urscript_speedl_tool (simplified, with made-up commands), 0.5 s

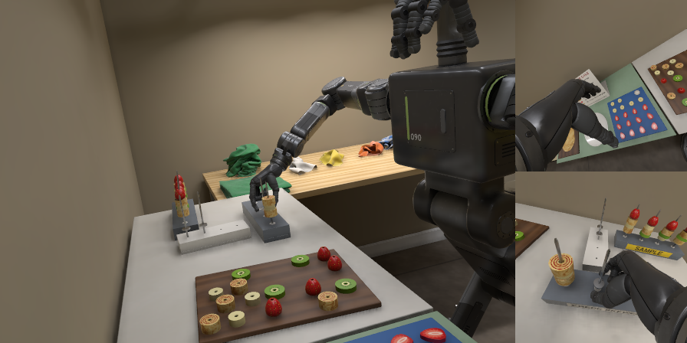R -32 409 1230, -2 90 -44, -100 -4 -3, 22, tips 15 21 124, 15 73 126, 6 44 74, -9 40 65, -21 39 59. L 233 -4 561, 0 100 0, 93 0 36, 96, tips 15 12 123, 21 -106 124, 4 -106 125, -13 -107 122, -28 -104 102. Base. Camera 480, -3 23 97, 99 13 0

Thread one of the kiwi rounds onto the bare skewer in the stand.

right: speedl(in_tool([0.042, 0.004, -0.083, 0.00, 0.00, 0.00]), a=5)
right: rq_move(162)
right: set_thumb([0.000, -0.018, 0.000])
right: set_index([0.000, 0.020, 0.000])
right: set_middle([0.000, 0.000, 0.000])
right: set_ring([-0.002, 0.000, 0.003])
right: set_little([0.000, 0.000, 0.000])
left: speedl(in_tool([0.000, 0.000, 0.000, 0.00, 0.00, 0.00]), a=5)
left: rq_move(0)
left: set_thumb([0.000, 0.000, 0.000])
left: set_index([0.000, 0.000, 0.000])
left: set_middle([0.000, 0.000, 0.000])
left: set_ring([0.000, 0.000, 0.000])
left: set_little([0.000, 0.000, 0.000])
set_base([0.000, 0.000, 0.000])
